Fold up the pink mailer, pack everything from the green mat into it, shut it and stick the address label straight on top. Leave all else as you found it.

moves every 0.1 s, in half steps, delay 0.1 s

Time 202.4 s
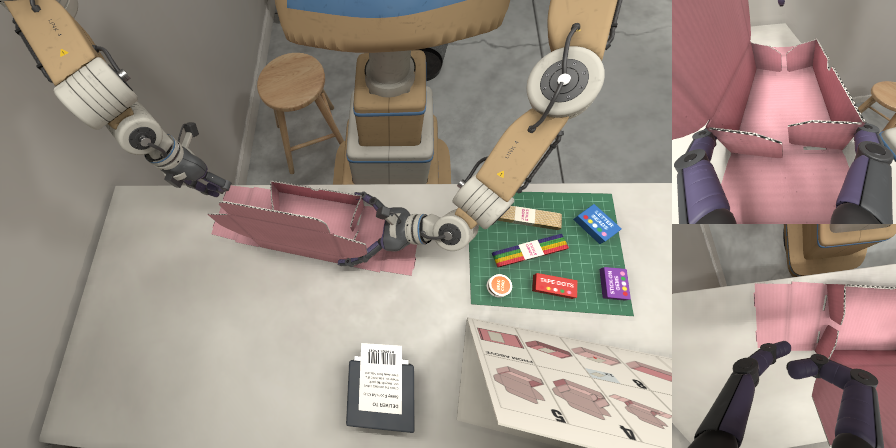C568 R413662328507600498597493477000t500500646i500511608e381573372 L484683309413545521524500597126t500580641i500422642e571615337

hold
hold
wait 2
R494508504
R487518505499500497500
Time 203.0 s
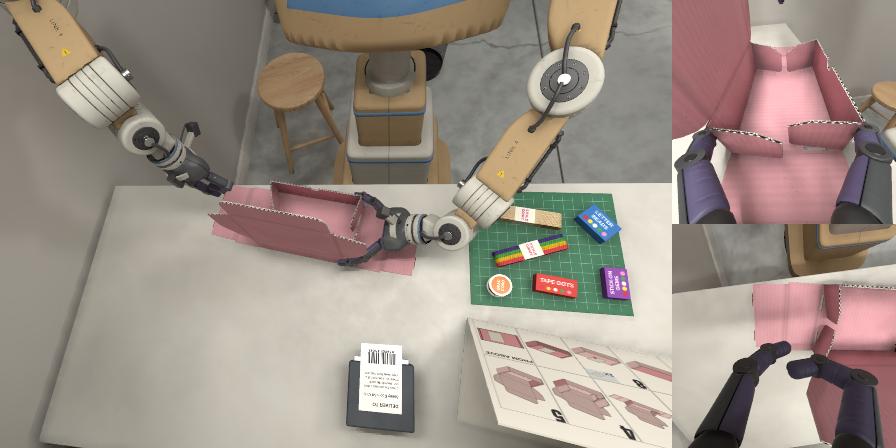C568 R414661328506600499597494477000t500500646i500511608e382572370 L484683309413545521524500597126t500580641i500422642e571615337

R479522508498500495500
R476524511497500492500e483510523
R473526512498500490500
R474530510496500489500
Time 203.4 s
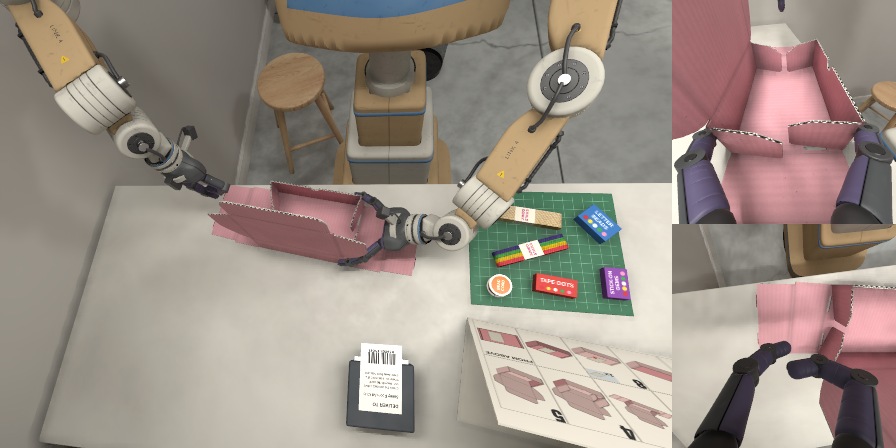C568 R410666329509600498597491477000t500500646i500511608e380574373 L484683309413545521524500597126t500580641i500422642e571615337

R472534510496500489500
R472536510497500492500
R474538509497500492500
R478538506497500492500
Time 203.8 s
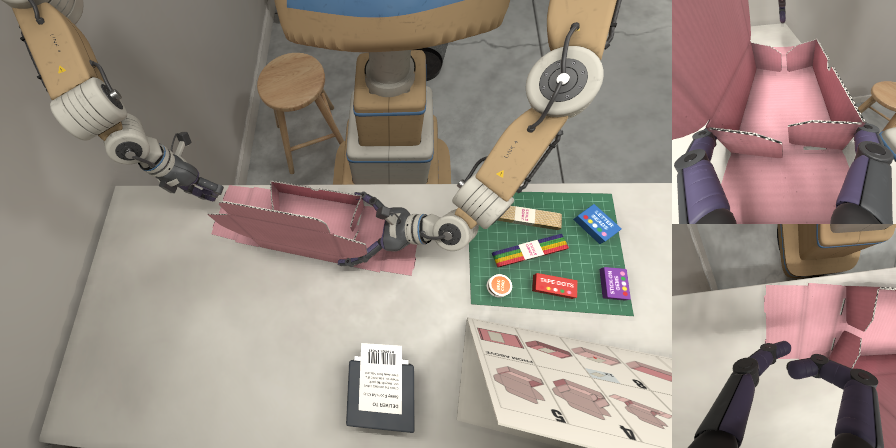C568 R404673331517599496596483478000t500500646i500511608e377578378 L484683309413545521524500597126t500580641i500422642e571615338

R482540505498500490500
R485540504497500492500
R487538505497500492500
R489536506498500495500
